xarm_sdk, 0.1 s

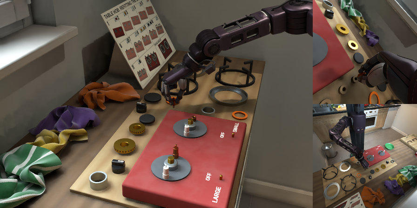R 625 -84 73, 0 0 -100, 84 55 0, 4, tips 12 30 104, 21 46 106, 5 46 105, -8 35 48, -18 35 43. Base. Camera 201 756 586, 44 -76 -49, -87 -50 0
arm.set_servo_cartesian([624.7, -83.5, 72.7, 179.8, 0.2, 123.3])
arm.set_gripper_position(38)
arm.move_thumb(12.1, 29.5, 104.4)
arm.move_index(20.5, 46.0, 105.8)
arm.move_middle(5.2, 45.5, 105.0)
arm.move_ring(-8.1, 34.8, 47.6)
arm.move_little(-18.3, 34.9, 43.1)
base.move(0.0, 0.0, 0.0)

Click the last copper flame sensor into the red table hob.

arm.set_servo_cartesian([600.1, -67.5, 100.0, 178.6, 0.0, 123.3])
arm.set_gripper_position(0)
arm.move_thumb(14.1, 42.0, 100.4)
arm.move_index(18.4, 37.5, 102.8)
arm.move_middle(4.8, 41.9, 103.5)
arm.move_ring(-8.2, 35.0, 47.3)
arm.move_little(-18.1, 35.3, 43.1)
base.move(-0.1, -0.1, 0.0)
